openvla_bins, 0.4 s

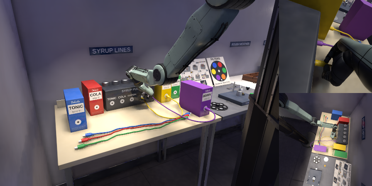R 34 64 1254, -17 85 50, 98 9 18, 0, tips 18 43 128, 25 64 132, 8 55 75, -14 52 67. Base. Camera 1364, -1 -94 -33

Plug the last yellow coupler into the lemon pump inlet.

126 123 132 144 133 127 0 129 135 124 130 122 124 128 128 128 128 128 128 128 128 128
